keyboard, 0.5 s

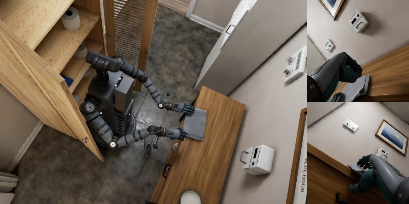R 497 1597 604, 90 38 -23, 37 -93 -10, 71, tips 15 4 125, 21 90 125, 4 91 125, -13 89 122, -28 92 108. L 385 1454 344, 69 72 -6, -72 69 6, 0, tips 14 -42 124, 22 -52 126, 4 -50 125, -13 -51 122, -28 -52 109. Camera 2402, 12 92 38, 99 -13 0

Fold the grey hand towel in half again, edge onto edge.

R> d5 f1 s1 l1 x15 thumb 0 6 0 index 0 -8 0 middle 0 -8 0 ring 0 -7 0 little 0 -9 1
